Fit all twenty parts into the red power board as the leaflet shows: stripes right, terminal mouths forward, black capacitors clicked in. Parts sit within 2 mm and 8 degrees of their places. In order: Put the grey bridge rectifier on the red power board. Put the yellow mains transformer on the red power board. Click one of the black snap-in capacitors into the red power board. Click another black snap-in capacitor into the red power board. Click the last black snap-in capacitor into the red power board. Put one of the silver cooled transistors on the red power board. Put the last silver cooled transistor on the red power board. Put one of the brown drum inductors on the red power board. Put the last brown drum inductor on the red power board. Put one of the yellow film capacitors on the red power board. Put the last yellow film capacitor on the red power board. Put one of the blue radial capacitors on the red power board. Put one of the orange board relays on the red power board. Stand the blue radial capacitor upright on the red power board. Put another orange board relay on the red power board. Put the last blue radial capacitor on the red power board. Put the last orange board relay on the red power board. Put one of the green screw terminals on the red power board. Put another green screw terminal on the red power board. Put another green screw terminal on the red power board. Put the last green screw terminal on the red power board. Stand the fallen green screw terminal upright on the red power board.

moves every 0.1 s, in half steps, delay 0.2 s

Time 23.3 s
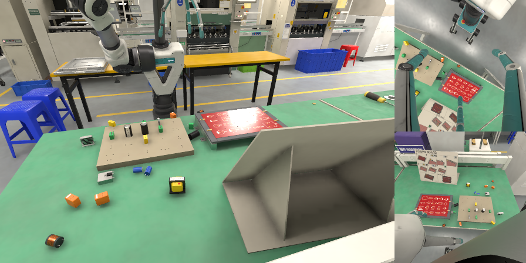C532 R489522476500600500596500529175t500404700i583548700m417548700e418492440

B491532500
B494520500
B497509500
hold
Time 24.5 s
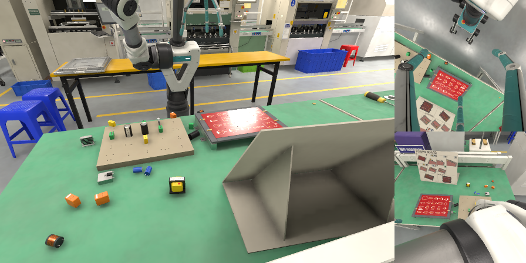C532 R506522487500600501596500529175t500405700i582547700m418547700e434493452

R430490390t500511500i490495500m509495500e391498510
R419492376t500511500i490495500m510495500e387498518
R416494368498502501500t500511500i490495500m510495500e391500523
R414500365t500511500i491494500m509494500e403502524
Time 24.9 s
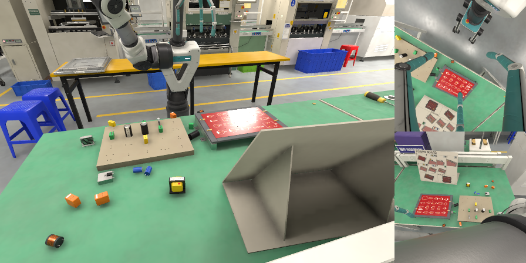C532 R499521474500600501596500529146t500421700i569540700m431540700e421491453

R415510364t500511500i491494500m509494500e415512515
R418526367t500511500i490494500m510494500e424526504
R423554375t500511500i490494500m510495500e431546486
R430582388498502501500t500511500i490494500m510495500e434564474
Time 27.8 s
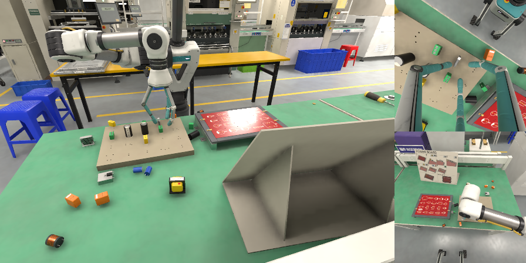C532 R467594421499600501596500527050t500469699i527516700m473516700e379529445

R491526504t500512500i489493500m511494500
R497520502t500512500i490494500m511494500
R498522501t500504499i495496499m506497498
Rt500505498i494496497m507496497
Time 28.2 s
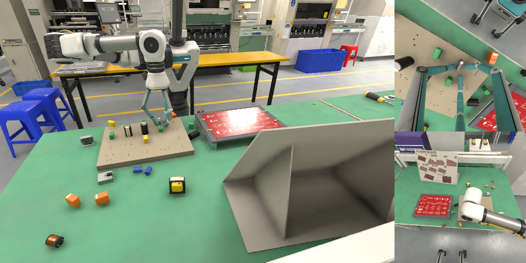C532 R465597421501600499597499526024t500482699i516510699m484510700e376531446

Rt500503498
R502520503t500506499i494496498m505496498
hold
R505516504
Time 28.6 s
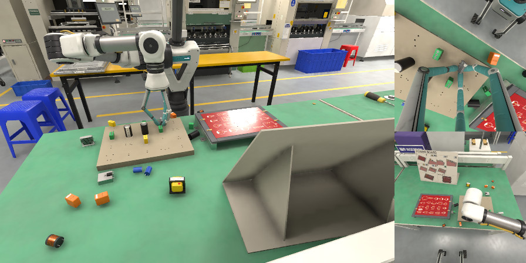C532 R464597421501600499597500526008t500487697i508506697m493505697e376532446

R505510504t500506500i496497499m503498499
R508496504502502499500t500507500i495496499m505497499
R514480502502506499500t500508499i493495498m506496498
R537464500500514497500t500509498i493495497m507496497e524476492
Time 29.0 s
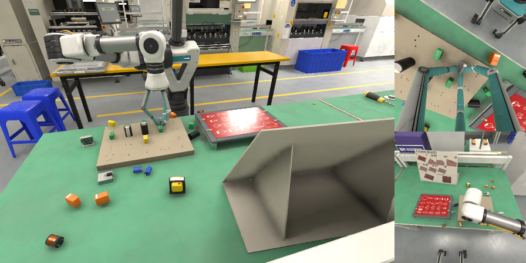C532 R464598421500600499597500526005t500488697i506505696m494504697e376532446

R565452494500524497500t500511497
R596452489499536498500i493495497m507496497
R615464485500546500500t500505499i496497499m503498499
R626476482500554500500e615466461
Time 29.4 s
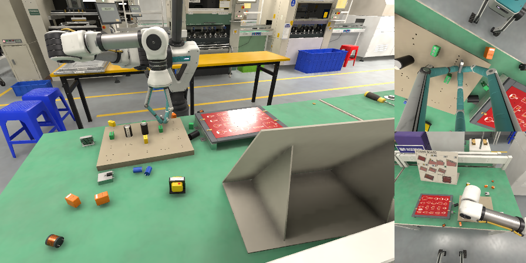C532 R468594420501600500598499520002t500490698i505504697m495503696e380529445

R629484483502560499500e618470465
R629490483502564499500t500505498i494495498m504497499e617468474
R626494482499566498500e618476478
R626498482499568498500e619482483
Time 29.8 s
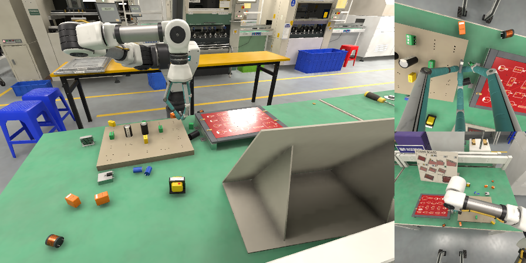C532 R487589418500600500600500492002t500490698i506505697m495503697e398522439

R626498482499568498500e624490486
R624498483499568498500e621490493
R623498482499568498500e628494498
R623500482499568498500i494496498m505499499e627498504
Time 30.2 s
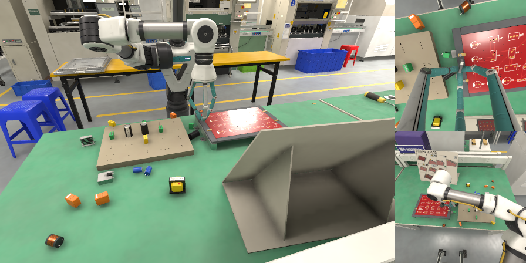C532 R508589415500600500590500456002t500490698i505504698m495503697e418518436

R626498482499568498500e631502510
R627500484499564498500e639506517
R627502481499562498500
R624502483499554498500t500506499i493495497m505497498
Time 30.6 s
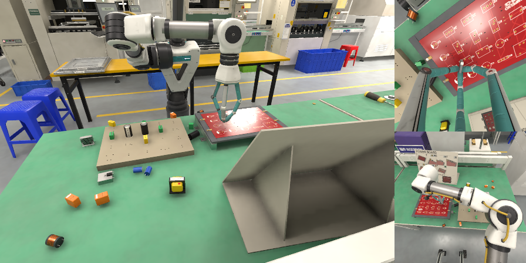C532 R527589412500600500567500425002t500490698i506505698m495503698e439516437

R617502487497548500500t500507498i491494496m507497497
R602506487498538501500t500508497i490493495m508496496
R586508489497530500500t500507498i491494496m507497497
R560514493499518498500t500505498i494495497m504498498
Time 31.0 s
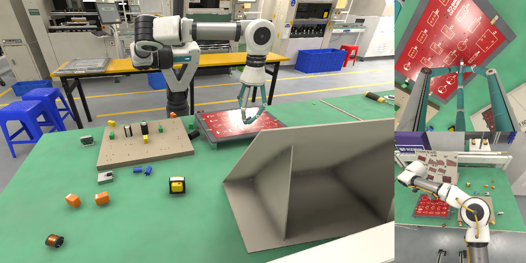C532 R548589409501600501540500408002t500491698i505505698m495503698e461519442

R535518497499510498500m504498499
R514516499
hold
hold
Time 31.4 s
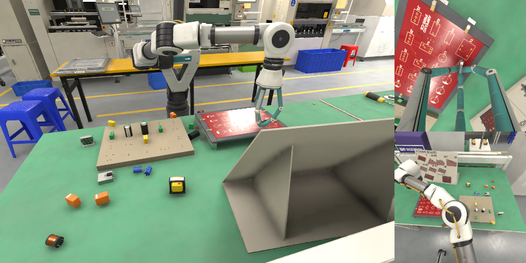C532 R559591407500600500527500404002t500491698i505505697m496503697e475524447

hold
R497502502497506500500m505498498e503498500
R494500505494510499500t500507498i492494497m506497497
R488500507492518499500t500508498i491493496m508496497
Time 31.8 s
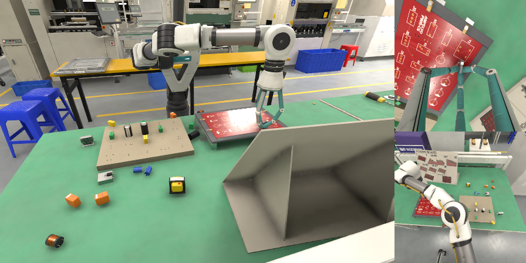C532 R560592407501600500527500404002t500491698i505505697m496503697e476524447

R483500507489524498500i490492496m508496497
R480500507488530497500t500507498i491493497m506497498
R479498508486532495500t500508497i490492496m507496497
R480498507488530494500
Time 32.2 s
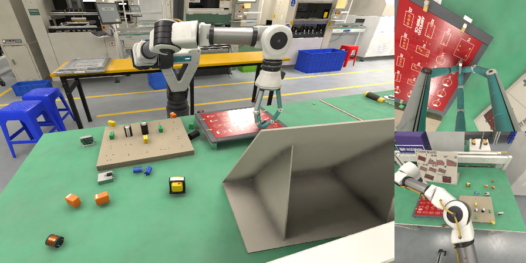C532 R558592407501600496519496402001t500491698i505505697m497503697e472521446

R482498506489526495500
R486498505492522496500t500506498i493493496m505497498
R492498506494516499500t500504498i495494497m503499499
R495498504497510500500
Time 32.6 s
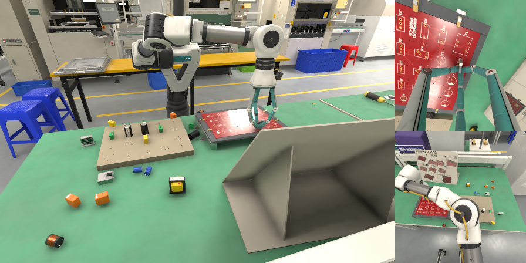C532 R555592407503599489502489401000t500491698i504505698m497503697e465517445

Rt500505498
R500498503
hold
hold
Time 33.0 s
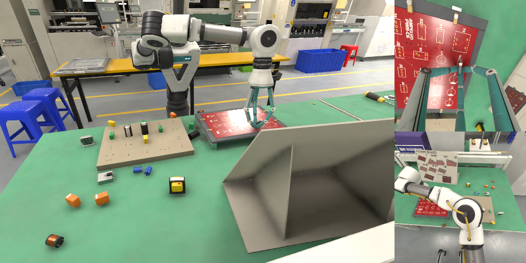C532 R554592407503599486494486401001t500491698i505505697m496503697e464515445

hold
R503496500504502505500
R504496499507506510500e547516513
R507496500512508516500
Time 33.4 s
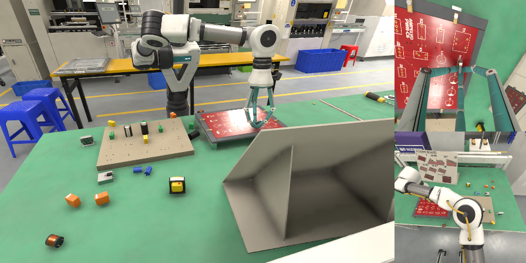C532 R554592407503599486494487401001t500491698i505505697m496503697e464515445

R507494500514510519500
R506494501514510519500
R504496502512508516500
hold
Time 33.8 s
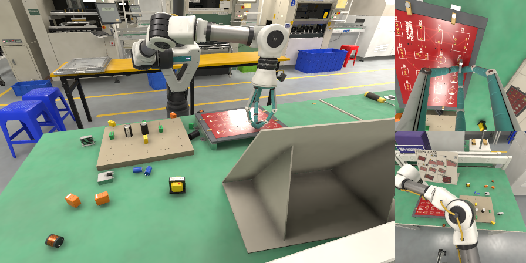C532 R554592407495600492491491401001t500491698i505505697m496503697e472518448

hold
hold
Rm502499499
hold
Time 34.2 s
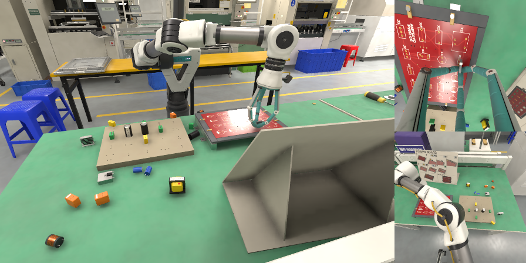C532 R554592407488599497488496401001t500491698i505505697m496503697e480522451

hold
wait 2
R498498504
hold
hold
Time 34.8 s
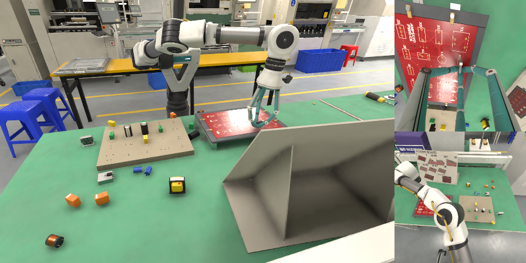C532 R554592407488599497488496401001t500491698i505505697m496503697e480522451

hold
R498498504502500499500m501500500
R496498508t500504499i496494498
R493498510502502496500m500501500
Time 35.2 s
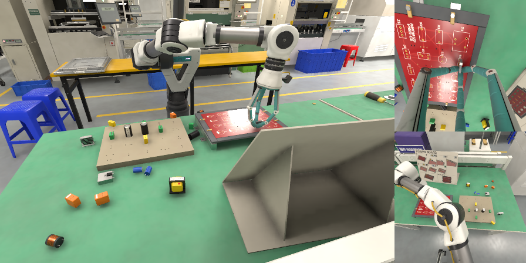C532 R554592407488599497488496401001t500491698i505505697m496503697e480522451

R493500508i497495498
R496502505t500503499
R500504503
R501506504i497496499m501498499
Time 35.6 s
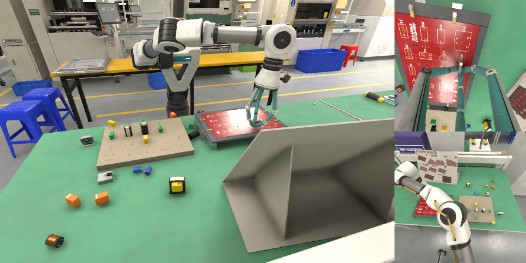C532 R553592408490599498488497401002t500490698i505505698m495504698e477521450

R500506503t500504499i497495499m502498499
R500506503
R500508503
R500498503t500505499i496494498
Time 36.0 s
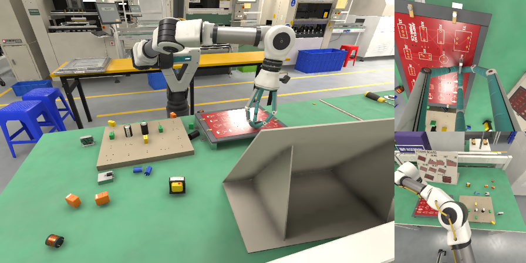C532 R553592408490599498487497401002t500491698i505505698m495503697e477521449

hold
Ri496493498
Rt500506498
hold
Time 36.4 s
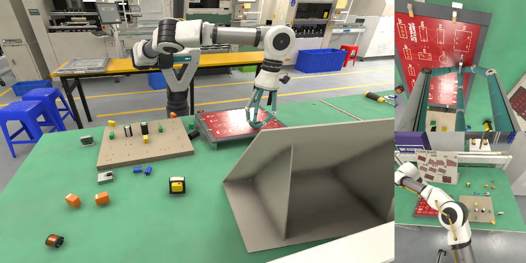C532 R553593408490599498487497401001t500491699i505505698m495503697e476521449

hold
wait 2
R500498503m501500500
R498498501
hold
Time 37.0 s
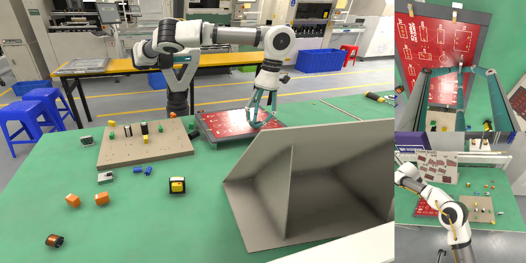C532 R553593408490599498487497401001t500491699i505505698m495503697e476521449

R499500498
R500500500
R501502502
R501502504i495492497m501501500
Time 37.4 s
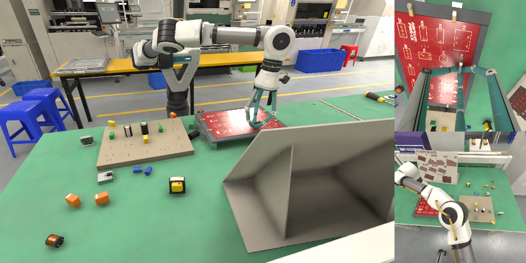C532 R553593408490599498487497401002t500491699i505505698m495503698e476521449

R501504504
R500504503
R500506503i497493498
Rt500505498i497494498m503497498
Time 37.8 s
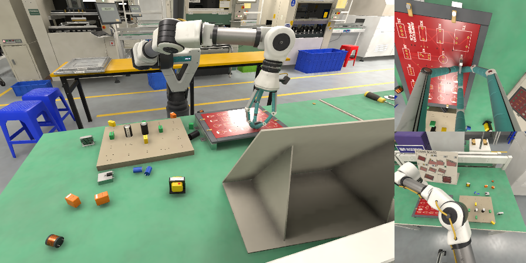C532 R553593408490599498487497401002t500491698i505505698m495504698e476521449

hold
Ri497493498m501499500
R501498502
hold
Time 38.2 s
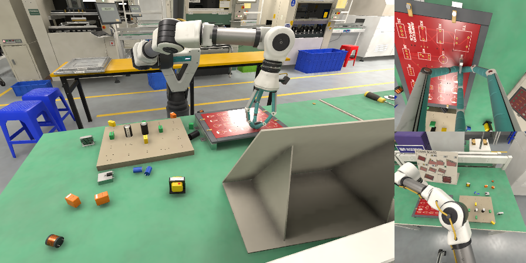C532 R553593408490599498487497401001t500491698i505505698m496503697e476522449

hold
hold
R500500503i496492498m501501500
hold
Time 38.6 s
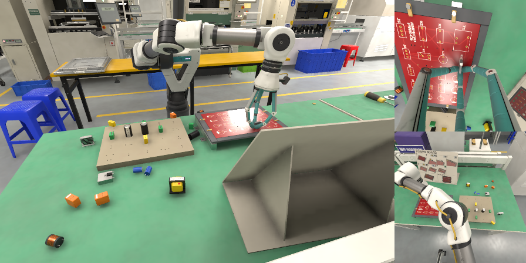C532 R553593408490599499487497401001t500491698i505505698m495503698e476522449

hold
R501500504496500501500
R500502507493498500500t500505499i497494498m503497498
R500504507
R501506504496500501500i497493498m501499500
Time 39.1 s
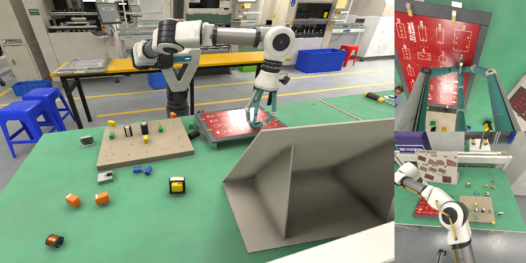C532 R553593408490599498487497401002t500491698i505505698m495504698e476521449

R500508503
hold
R500510503
hold
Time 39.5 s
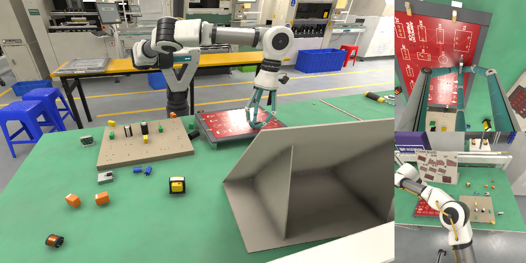C532 R553593408490599495488494401001t500492698i505505698m495503698e475520449

Ri496493497m501500499
R501500502500500500500
hold
hold
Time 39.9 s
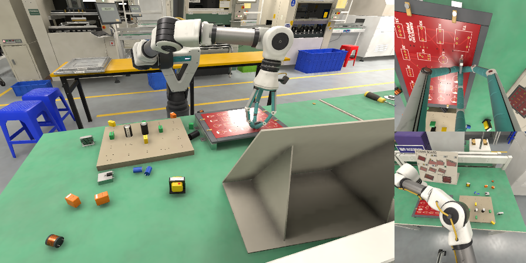C532 R553593408490599495487494401001t500492698i505505698m496504698e475520448

Ri495492497m501501500
hold
hold
hold
R500502503498498501500i495494498m503496498
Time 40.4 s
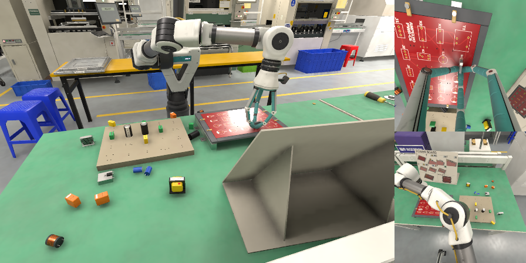C532 R553593408490599495487494401002t500491698i505505698m496504698e475520448

R501504504498496501500
R501506504i494492497m501499500
R500508503
R500510503i496492497
hold
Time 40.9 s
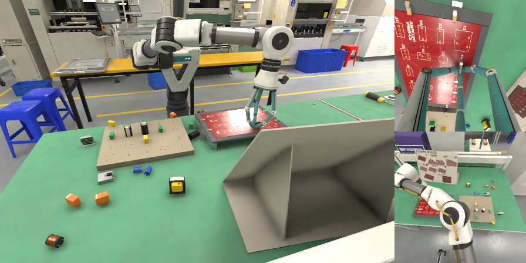C532 R553593408490599494489493401001t500492698i505505698m496503697e475520448

hold
R501502502m502500499
R501496502
R500494503
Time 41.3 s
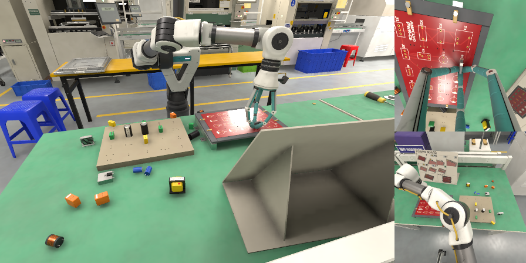C532 R553593408490599494489493401001t500492698i505506698m495504698e475520448

R500494503m501501500
hold
hold
Ri495494497m503497498
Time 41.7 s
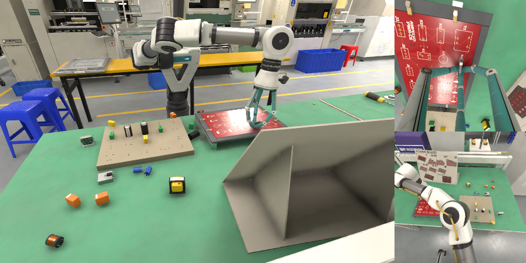C532 R553593408490599494489493401002t500491698i505505698m496504698e475520448

hold
R501498502501498502500i496494498m503497498
R500498500504494502500i495492497m499500500
R502500499504492502500t500504499i496493498m499501501
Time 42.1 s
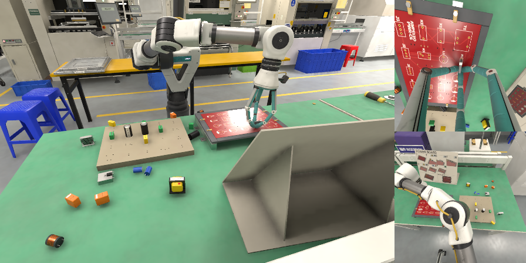C532 R553592408490599494489493401001t500491698i505505697m496503697e475520448

R500500497504492502500t500503499i497495498m498501501
R500500497i498496499m501499500
hold
R501502502t500504499
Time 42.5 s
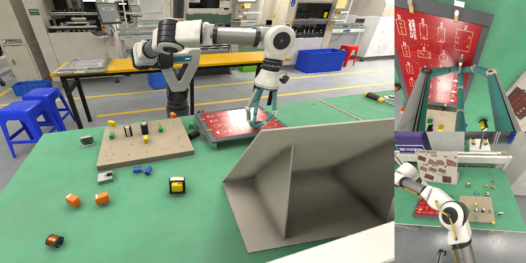C532 R553592408489599496493495400002t500490699i505504697m495504698e476521449

R501502504
R501504504i497495499m502499499
Rt500505498i496495498m503498498
R500506503t500506498i494494498m505497498
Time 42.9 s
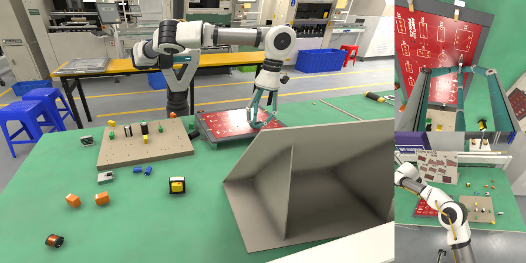C532 R553593408489599496494496400002t500490699i505505698m494503698e477522449

R500508503t500507498i494493497m503499499
Ri496493498m502500500
R500508503t500506498
hold
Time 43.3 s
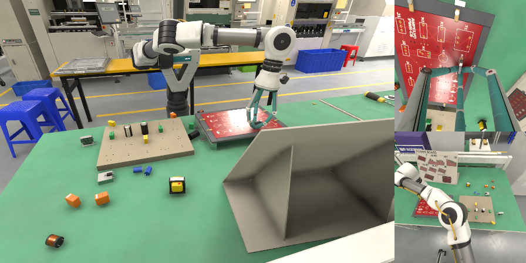C532 R553593408489599496494495400001t500491698i504505697m496502697e477522449

R501508502
hold
hold
hold
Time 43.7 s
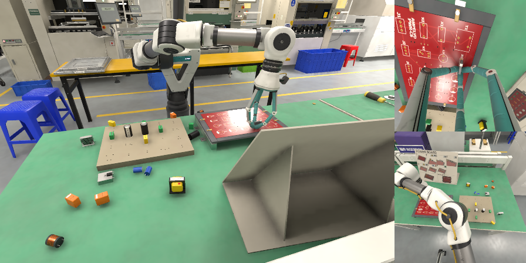C532 R553593408489599496494495400001t500492698i504505697m495503698e477522449

R501500502
R501494502
R501492502i497492498m502500500
R501494504500500500500
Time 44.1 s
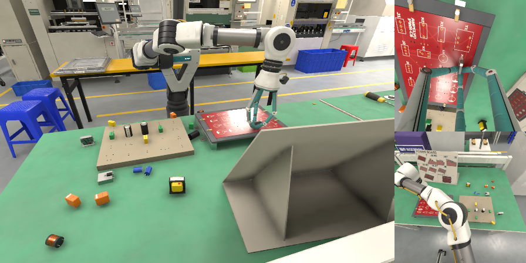C532 R553593408489599496494496400001t500492698i504505697m495503698e477522449

hold
hold
R500496503
hold
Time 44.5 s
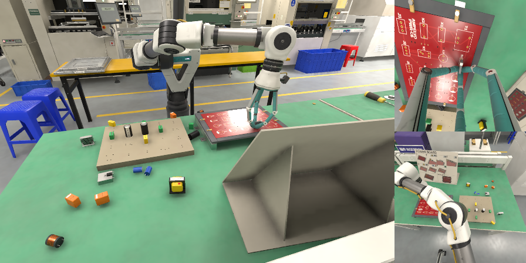C532 R553592408489599496494496400001t500491698i505505698m496503698e477522449

R500498503503502500500
R498498504507506500500
R498498504508506501500
Ri496491497m502501499
R501498504503502500500
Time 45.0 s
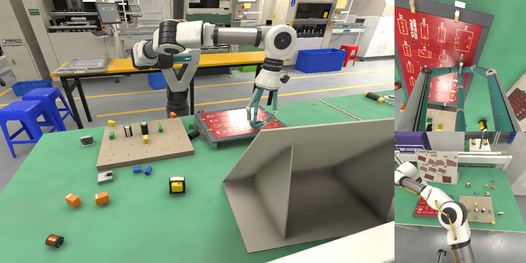C532 R553592408489599498493497400001t500491698i505505698m496503698e477522449

R500500503
R500502503
R500504503i496493498m504496498
hold
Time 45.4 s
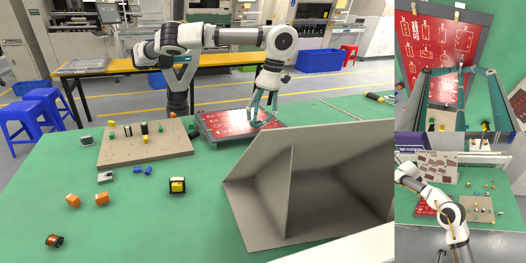C532 R553592408488599501491500400001t500491698i505505698m496504698e478523449

hold
Ri495492497m501500500
Rt500504499i497494498m499502501
hold
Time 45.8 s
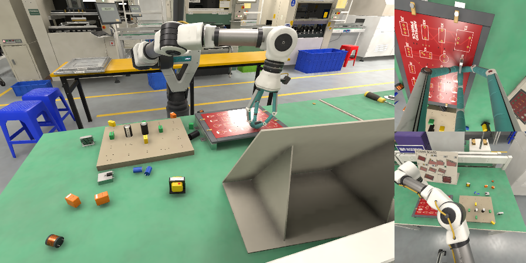C532 R553593408489599501491500400001t500491698i505505698m496503698e478524449

hold
R500500503m502498499
R500502503
hold
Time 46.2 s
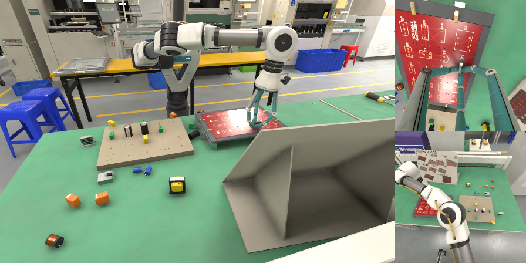C532 R553593408489599501491500400002t500491699i505505698m495504699e478524449

R500502503i496494498
Ri496493498m500501500
Rt500506498i495493497m501500499
Ri494492497m502499499
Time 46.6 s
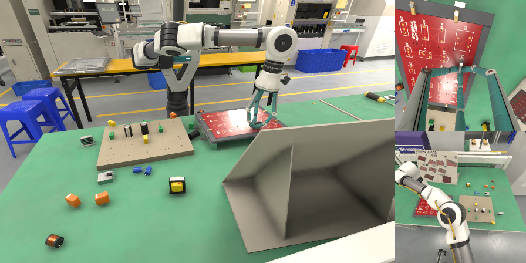C532 R553593408489599501491500400001t500491699i505505698m496503698e478524449

Ri495493497
Rt500505499i496494498m501500500
Rt500502500i499498500
Rt500499500i501500500m499500500
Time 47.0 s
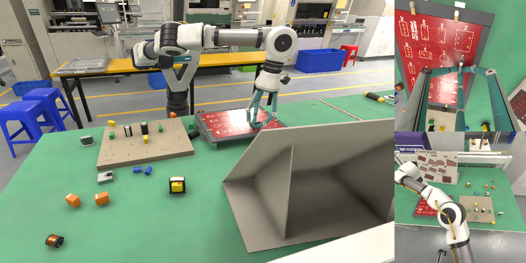C532 R553593408489599501491500400001t500491698i505505698m496503698e478524449

Rt500498500i501500500m499501500
Rt500497500i502501500m498501500
R500500503t500497500i503501500m497502500
Rt500497500
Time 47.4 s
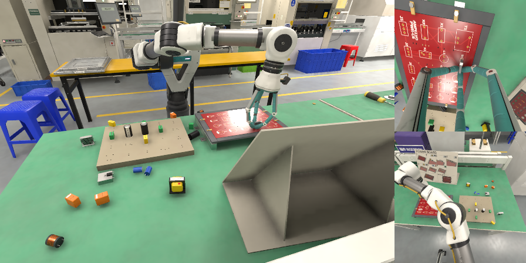C532 R553593408489599501491500400003t500490698i505506698m495504698e478524449

Ri504501501
Rt500497501
Ri504502501
hold
